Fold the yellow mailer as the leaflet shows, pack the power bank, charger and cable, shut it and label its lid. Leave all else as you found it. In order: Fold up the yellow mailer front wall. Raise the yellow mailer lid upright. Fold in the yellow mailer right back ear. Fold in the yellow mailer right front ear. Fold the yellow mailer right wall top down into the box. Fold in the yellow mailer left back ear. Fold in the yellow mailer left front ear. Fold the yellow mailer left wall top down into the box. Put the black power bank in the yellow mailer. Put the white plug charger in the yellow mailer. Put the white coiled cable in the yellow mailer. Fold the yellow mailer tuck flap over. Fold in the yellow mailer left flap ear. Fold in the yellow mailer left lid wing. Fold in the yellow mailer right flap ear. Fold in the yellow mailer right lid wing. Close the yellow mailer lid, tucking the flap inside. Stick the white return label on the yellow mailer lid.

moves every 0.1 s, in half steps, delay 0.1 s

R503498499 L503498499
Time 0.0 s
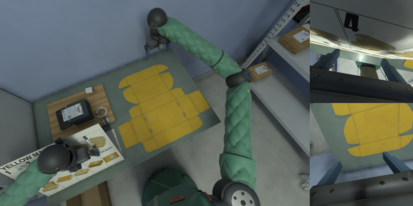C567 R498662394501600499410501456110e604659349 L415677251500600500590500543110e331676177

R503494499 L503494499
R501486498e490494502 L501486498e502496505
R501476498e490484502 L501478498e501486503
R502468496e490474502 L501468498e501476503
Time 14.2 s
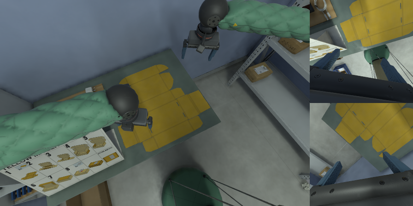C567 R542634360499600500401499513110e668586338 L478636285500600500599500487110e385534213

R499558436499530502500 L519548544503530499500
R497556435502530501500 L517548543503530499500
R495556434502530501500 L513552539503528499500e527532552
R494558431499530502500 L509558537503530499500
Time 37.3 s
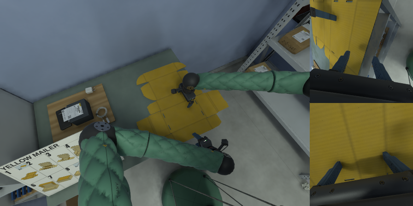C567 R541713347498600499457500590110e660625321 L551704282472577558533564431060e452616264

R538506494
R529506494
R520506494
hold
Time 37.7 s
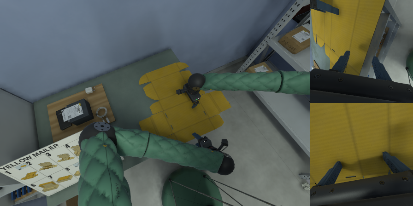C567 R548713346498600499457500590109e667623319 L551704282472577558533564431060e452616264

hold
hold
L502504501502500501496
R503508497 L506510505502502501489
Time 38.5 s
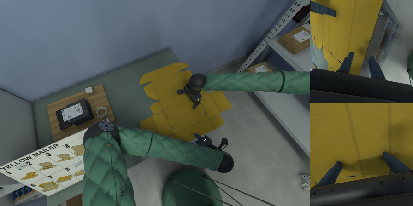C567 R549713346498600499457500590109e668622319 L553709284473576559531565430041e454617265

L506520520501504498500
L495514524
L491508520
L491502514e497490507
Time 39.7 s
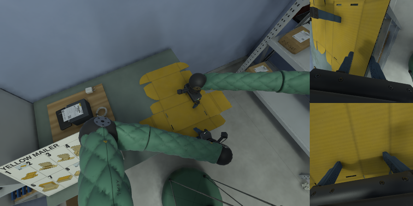C567 R549713346499600498457501590109e668622319 L553704292476578558531563428042e453612267

L491466520493500497500
L490468522493500497500
L488472525493498497500
L487476527493500497500
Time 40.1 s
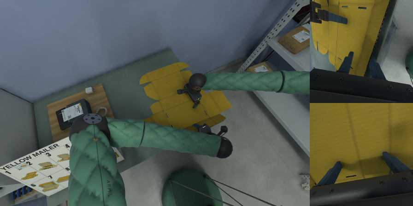C567 R549713346499600498457501590109e668622319 L551698296478582553532557425041e448607268

L487482529493500497500e482470505
R502510496 L485486528493500497500
L484488530493500497500
L484490530493500497500
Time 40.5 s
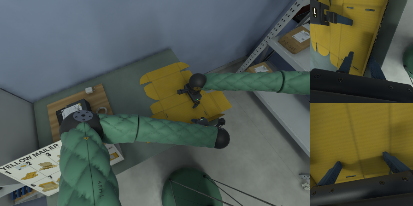C567 R549713346499600499457501590109e668622319 L549695301480586548534552421041e445601269

L486494531493498497500
L486498531493500497500
L487500527495500497500
L488500521496500498500
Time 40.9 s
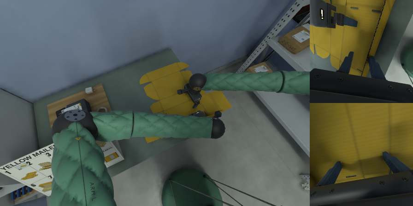C567 R549713346499600499457500590109e668622319 L546694308482589542535546418041e442598268

L491502515496500498500
L491502514496500498500e498492504
hold
hold
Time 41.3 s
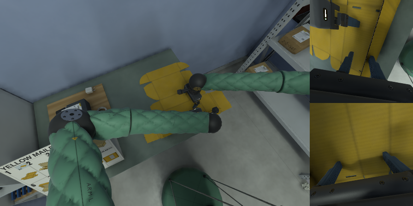C567 R549713346499600499457500590109e668622319 L544695311484591539535542417041e440597268

L501496494
L505494485
L509494476
L513496468
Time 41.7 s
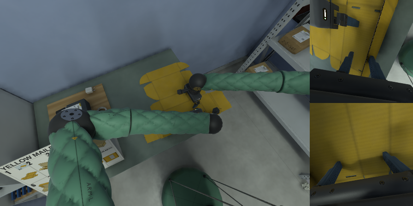C567 R549713346499600499457500590109e668622319 L545694309484591539536542417041e440597268

L515500463
L515504463e509512500
L513508467
L511510472
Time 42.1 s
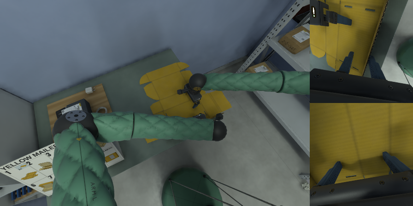C567 R549713346499600499457500590109e668622319 L548695302484590539535543417041e442599268

L507508481
hold
hold
hold
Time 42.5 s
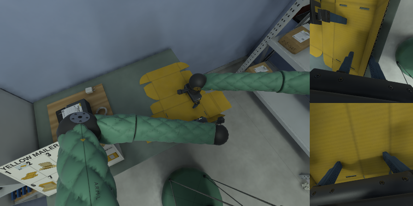C567 R549713346499600499457500590109e668622319 L550697299484590539535543417041e443602267

L502502492502500501500
L505506485504500502500
L506512478505500503500
L506516477509500504500
L507518479509500504500
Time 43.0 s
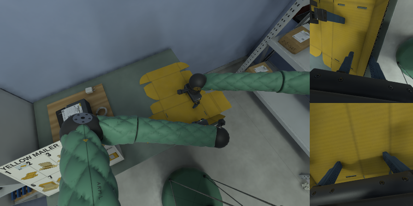C567 R549713346499600499457500590109e668622319 L551698297483589542535545418041e444604267

L508518484510500502500e517516501
L505514489508500502500
L502510490504500502500
L502504492
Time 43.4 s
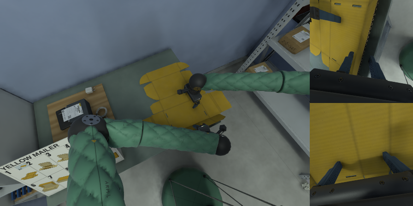C567 R549713346499600499457500590109e668622319 L552702294481586547534551421041e448607267

L500500496502500501500
hold
hold
L487486500498500499500
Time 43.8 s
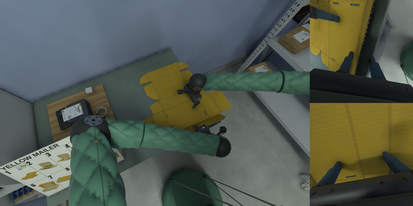C567 R549713346499600499457500590109e668622319 L552703293480585548533552422041e448608267

L474474503496500498500
L464472507495500497500
L460474510493500497500
L459476516493500497500e460462492
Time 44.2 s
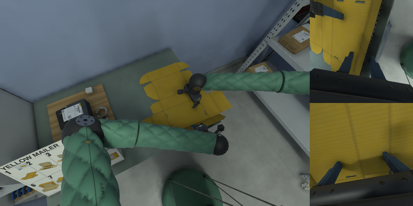C567 R549713346499600499457500590109e668622319 L548699294481587546534550420041e443605266

L464478521495500497500
L470480530496500498500
L479486536496500498500
L479494541496500498500
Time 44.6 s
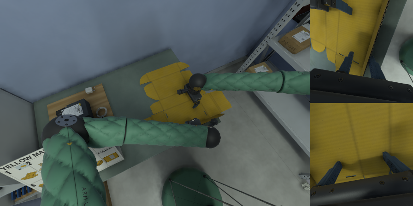C567 R549713346499600499457500590109e668622319 L540695299483589542535545418041e436598264

L479500541496500498500e493480506
L480506539496498498500
L482512538496500498500
L484516534496500498500
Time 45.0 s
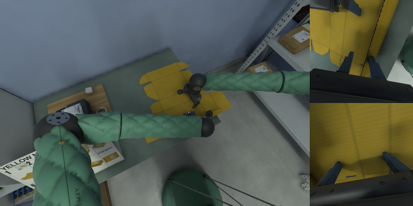C567 R549713346499600499457500590109e668623319 L536695307484591539536542417041e433594265

L485518528496500498500
L487520523496500498500
L490518517
L492516512498500499500
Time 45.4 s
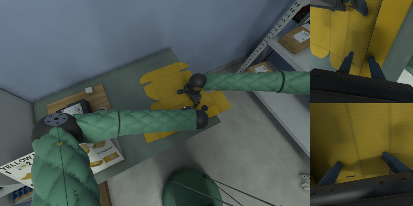C567 R549713346499600499457500590109e668623319 L534699314486592535537538415041e433594264

L495516511498500499500
hold
hold
L496510505502500501500
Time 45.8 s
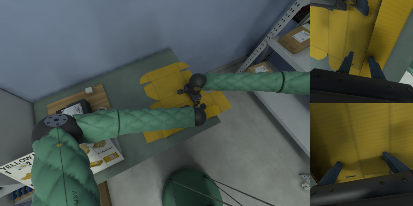C567 R549713346499600499457500590109e668623319 L533701315487593533537535414041e433594264

hold
L498500499
L502492492e505494504
L505482480505500503500
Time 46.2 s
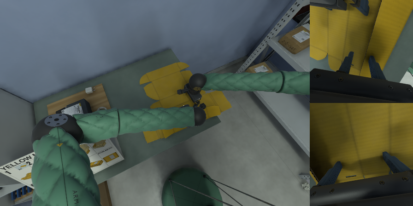C567 R549713346499600499457500590109e668623319 L533701315487594532537535414041e433595264

L511472467505500503500
L515472458505500503500
L518476456505500503500
L519484454505500503500
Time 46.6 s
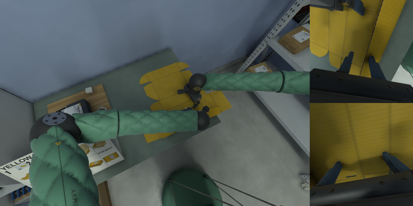C567 R549713346499600499457500590109e668622319 L535696310486593535537538415041e432593264

L518492456505500503500e512510503
L517502459505500503500
L517506464
L513508471502500501500
